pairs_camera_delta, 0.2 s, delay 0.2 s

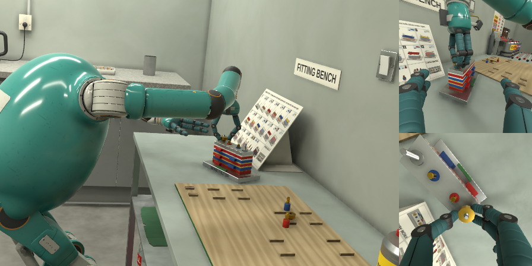R 95 13 1897, -11 96 24, -99 -10 -2, 22, tips 0 -20 145, 12 19 146, -12 19 146. L -16 -9 1931, 83 30 -47, -53 15 -83, 126, tips 0 75 145, 12 -74 147, -12 -74 147. Base. Camera 583, 11 -97 -24

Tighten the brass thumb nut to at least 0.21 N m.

R: position x=+0 y=-1 z=-2 rotation rx=-2.9 ry=+25.7 rz=+6.4 grip=+1 thumb thumb_x=+0 thumb_y=-1 thumb_z=+0 index index_x=+0 index_y=+1 index_z=+0 middle middle_x=+0 middle_y=+1 middle_z=+0 | L: position x=+0 y=+0 z=+0 | base forward=+0 left=+0 turn_left=+0.0
